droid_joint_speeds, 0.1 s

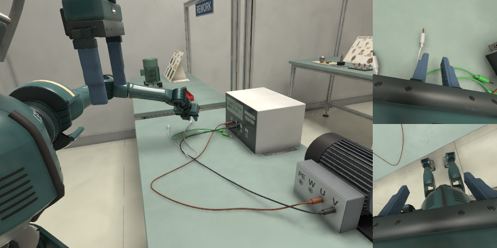R joints 148 13 -96 90 -33 98 -103, 288 5 392, 0 0 -100, 0 -100 0, 110. L joints 84 86 -97 82 -134 62 80, 437 712 59, 27 65 -71, 92 -39 -1, 26. Torso joints 358. Base. Camera 403 -368 469, 0 93 -38, 100 -3 -6

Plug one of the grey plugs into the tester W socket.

[0.00, 0.00, 0.00, 0.00, 0.00, 0.00, 0.00, 0.00, -0.15, -0.12, 0.01, -0.68, 0.19, -0.28, -0.14, 0.77, 0.000, 0.000, 0.000, 0.00]
